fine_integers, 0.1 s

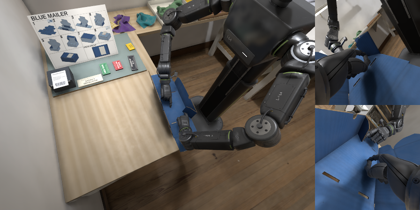R 428 -35 784, 7 9 -99, 19 98 10, 0, tips 27 65 80, 25 93 102, 4 34 53, -9 32 50, -19 31 46. L 406 139 785, -14 -28 -95, 43 85 -31, 0, tips 28 -65 80, 23 -92 102, 5 -34 54, -8 -32 49, -18 -31 46. Base. Camera 752 354 1597, -28 -41 -87, -90 42 9
42802,-3515,78386,3062,30602,1497,0,2729,6498,7964,2466,9263,10192,437,3364,5349,-863,3167,4964,-1873,3140,4570,40566,13903,78547,-7116,-29456,4711,0,2783,-6547,7968,2301,-9250,10205,492,-3373,5366,-796,-3165,4917,-1846,-3119,4562,0,0,0

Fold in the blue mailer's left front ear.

42721,-3898,77281,3020,30630,747,0,2733,6502,7952,2222,7092,10689,432,3423,5362,-877,3086,5031,-1833,3130,4636,40499,13625,78493,-7330,-29369,4706,0,2744,-6541,7925,2336,-9424,10146,489,-3374,5359,-797,-3173,4921,-1813,-3133,4647,7,0,-1
